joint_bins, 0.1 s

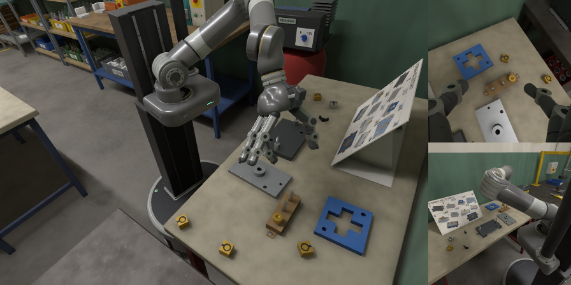R joints -76 62 -101 119 59 64 40, 630 7 247, 53 -20 -82, -32 -95 3, 99, tips 0 -68 176, 30 125 157, 0 55 178, -30 125 157. Torso joints 710. Base. Camera 907 -425 725, -62 43 -66, 64 76 -10

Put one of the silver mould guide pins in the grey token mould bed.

132 130 136 129 135 126 121 134 128 130 128 128 128 128 128 125 128 128 128 128 128 128 128 128
